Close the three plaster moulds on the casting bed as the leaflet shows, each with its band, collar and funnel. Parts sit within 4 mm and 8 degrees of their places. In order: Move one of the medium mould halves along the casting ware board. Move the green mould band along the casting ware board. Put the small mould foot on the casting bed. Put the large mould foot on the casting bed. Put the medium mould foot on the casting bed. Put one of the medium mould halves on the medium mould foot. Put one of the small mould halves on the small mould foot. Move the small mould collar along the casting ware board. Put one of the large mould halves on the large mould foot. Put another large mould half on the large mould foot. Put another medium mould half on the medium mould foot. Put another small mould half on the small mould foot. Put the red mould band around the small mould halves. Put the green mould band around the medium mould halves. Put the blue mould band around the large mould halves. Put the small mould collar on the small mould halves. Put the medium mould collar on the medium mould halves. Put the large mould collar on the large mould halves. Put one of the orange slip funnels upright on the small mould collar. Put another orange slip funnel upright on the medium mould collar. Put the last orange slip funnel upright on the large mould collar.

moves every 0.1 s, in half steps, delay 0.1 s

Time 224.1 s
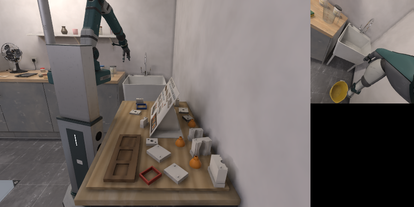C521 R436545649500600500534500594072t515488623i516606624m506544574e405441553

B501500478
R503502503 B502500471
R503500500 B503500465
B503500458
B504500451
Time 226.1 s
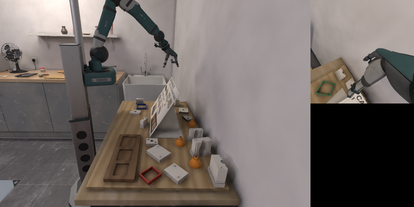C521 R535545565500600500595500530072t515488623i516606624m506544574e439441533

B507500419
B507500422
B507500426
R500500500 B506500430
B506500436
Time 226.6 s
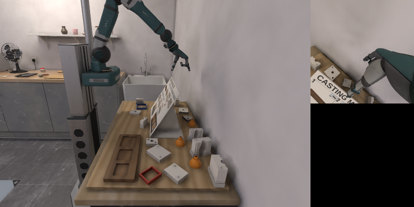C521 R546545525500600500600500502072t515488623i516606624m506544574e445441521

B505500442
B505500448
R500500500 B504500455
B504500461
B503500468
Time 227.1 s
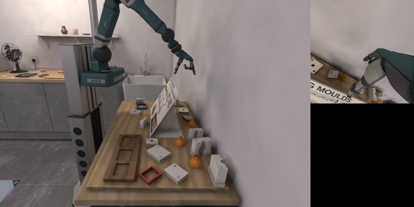C521 R547545497500600500598500483072t515488623i516606624m506544574e447441512

R500500500 B502500476
B501500484
R500498503 B501500491
hold
R500500500
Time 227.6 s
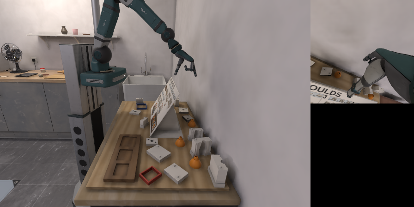C521 R546545488500600500597500476072t515488623i516606624m506544574e447441508

hold
hold
hold
R500494508499496499500t500504501i499496501
R500490520496490499500
R499494534493484498500t500505501i500496501
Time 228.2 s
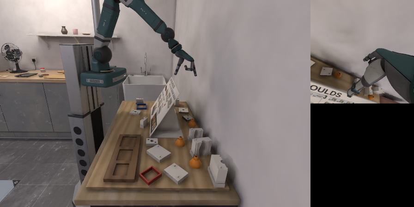C521 R546544489500600499598500478068t515490624i515603625m506544574e447441509

R502504545490478498500t500506502i500494502
R502512559487472496500t500516503i500484503m500500498
R502516568486468494500t500506501i500494501m500499500
R500514572486466494500t500514501i500486501m500500498
R499514574485464495500t500523500i501478500m500500497
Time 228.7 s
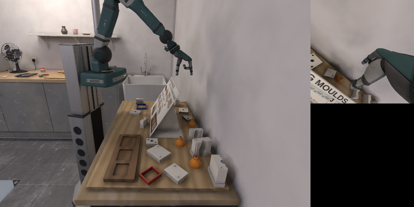C521 R547546502505599489600495502049t515502626i515591627m506543573e446441512

R500516575485464493500t500493498i500507498m500500501
R500516575485466493500
R501516576485466493500
R499516576485466493500
R499516576485466490500
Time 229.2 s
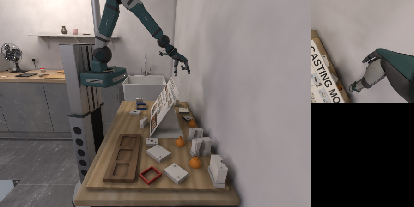C521 R547550520516596477594492534056t515498625i515596625m506543574e447441516

R499516576485466490500
R499516576485466490500
R499516576485466490500
R497516578485466490500
R497518578485466487500
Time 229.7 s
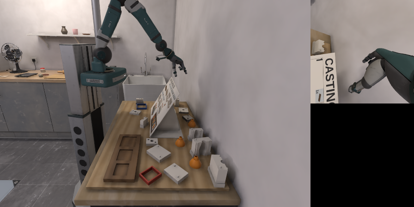C521 R548554539533590471578492563058t515496624i515597625m506543574e451443521

R497522578485468487500
R497528575485468487500
R499530571488470487500
R497530564488474487500
R496530554490478490500
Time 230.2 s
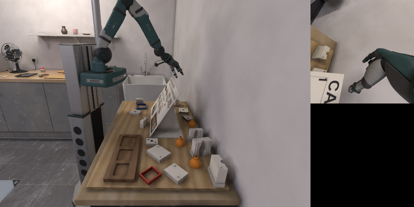C521 R548560557551581471556494583058t515496624i515597625m506543574e457446528

R496536545492482491500
R498556538493484493500
R498576535493486493500
R499594537493486493500
R498602538495486491500
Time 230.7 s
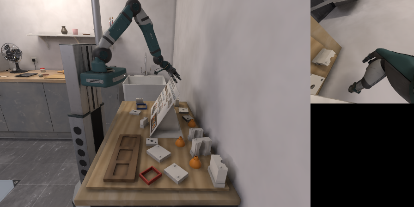C521 R549574568561574473542498591058t515496624i515597625m506543574e467454536

R497600534495488491500
R498592530494488494500
R498580521496492496500
R497566511
R497550506
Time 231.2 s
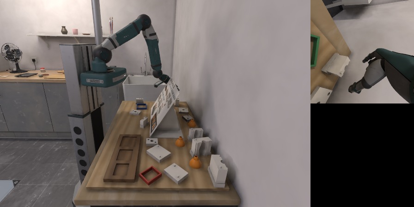C521 R549598575568570476533500594058t515496624i515597625m506543574e482473547

R497536503
R499524501
R499516501
hold
hold
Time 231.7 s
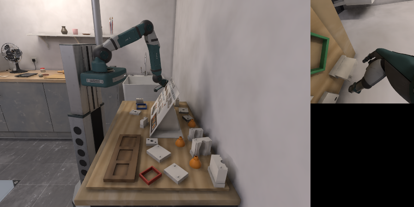C521 R549606575568570476533500594058t515496624i515597625m506543574e486481549

hold
R499514501
R500530503
R500532503
R501526501500500500500
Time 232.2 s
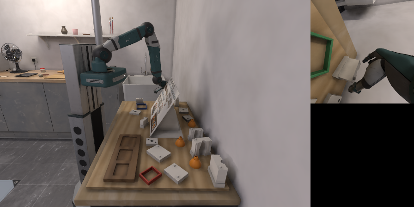C521 R549610576568570476533500594058t515496624i515597625m506543574e487484550

R500518500
R499512499
R499506501
hold
R500500500
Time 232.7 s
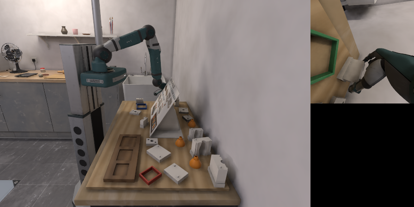C521 R549614576568570477533500594058t515496624i515597625m506543574e489488551

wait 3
R499500499t500506500i500494500
R500502497
Ri500494500
Rt499505500i500494500
Rt499505500i500499500
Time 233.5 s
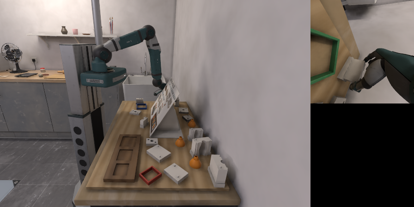C521 R549614576568570476533500594050t516502624i515591625m506543574e489488551

Rt500505500
Rt500503500i500496500
Rt500506500i500490500m500500498
Rt500509500i501486500m500500497
Rt500510500m500500497
R501500501t500511500m500500497
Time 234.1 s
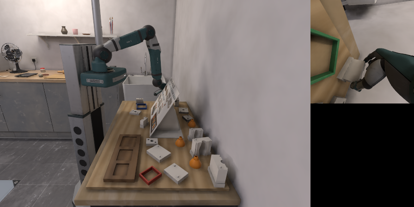C521 R549614576568570476533500594046t515505624i515588625m506543573e489488551

R508500514500498500500t500509500i500490500m500500497
R516500529500496500500t500508500i500492500m500500497
R515500524503500506500t500507500i500493500m500500497
R508498511504506513500m500500497
R504496501507512519500t501506500i501494500
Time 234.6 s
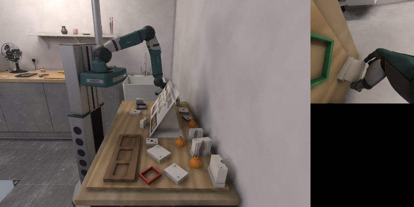C521 R551614580567571477532500595046t515504624i515587625m506543568e489489552

R504496501509516524500m500501499
R504498501512520527500
R506496500514524529500t500506501m500500501
R507496499514526526500i500495501
R504498499514526523500
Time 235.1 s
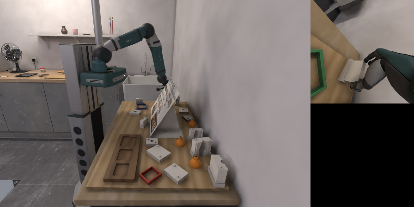C521 R552614580546585476547500588046t515504624i515588625m506544566e488485551

R503498500512522521500
R503498500511520517500t500505500m500500501
R504500499508516511500
R503500497505512509500
R501500499506510506500
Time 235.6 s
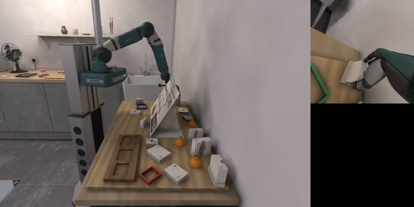C521 R552614580527594478563500578046t515505625i515588626m506544568e488484549

R501500499504508504500
hold
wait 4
R500502497
hold
hold
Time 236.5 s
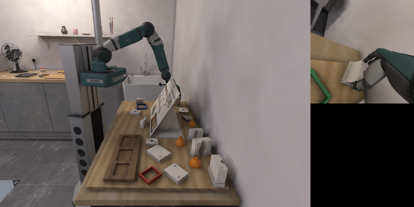C521 R552614580523595480567500574046t515505624i515588626m506544568e488484549

hold
Rt500502500i500497500
Rt500499500i500499500
Rt500498500i500502500
Rt500496500i500504500
Rt500494500i500506500m500500502
Rm500500504
Rm500500505
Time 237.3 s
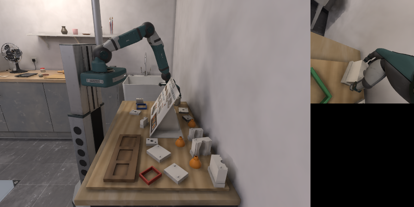C521 R552614580522595480567500574054t515500624i515594626m506544569e488484549

Rm500500504
R500496500
R500492500
R500488500m500500501
R500486500
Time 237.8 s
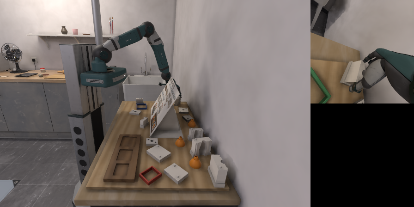C521 R552613580522595480567500574056t515498624i515596625m506543573e488483549

R500486500
hold
hold
hold
R499498499
R499488499e500488500
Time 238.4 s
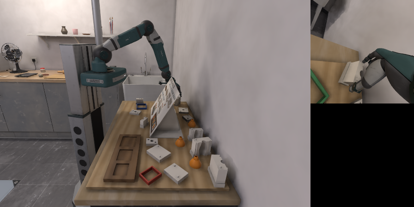C521 R552611580522595480567500574056t515498624i515596625m506543574e487481548

R500476500e500476500
R500464500e500464500
R500454500e499456499
R500446500e496448499
R499452499e499454499
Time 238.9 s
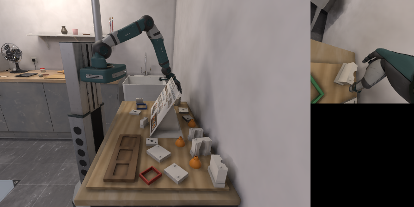C521 R552602580523595480567500574056t515498624i515596625m506543574e486474548

R499458499e500458500
R501460499e500460500
R503460500e500460500
R500458500e500460500
R500458500e500458500
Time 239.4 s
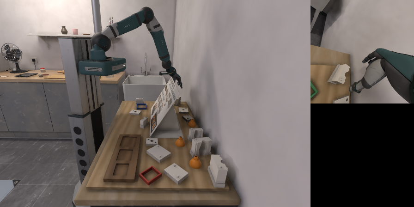C521 R552590580522595480567500574056t515498624i515596625m506543574e486463548

R500458500e500458500
R500458500e500458500
R499460499e500458500
R500460500e500458500
R500460500e501460501
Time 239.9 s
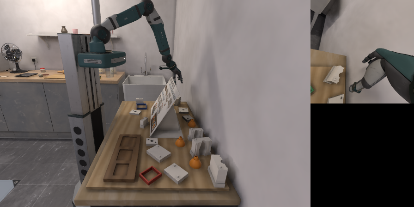C521 R552579580522595480567500574056t515498624i515596625m506543574e486451548

R500458500e500456500
R500460500e501458501
R499468499e504466501
R499480499e504478501
R500494500
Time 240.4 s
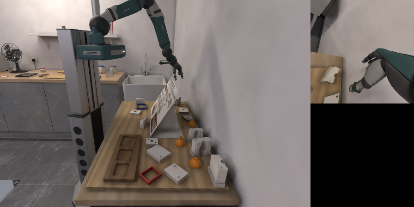C521 R552570580522595480567500574056t515498624i515596625m506543574e487441548

hold
hold
hold
hold
R499514499497496497500
R497536500495490491500
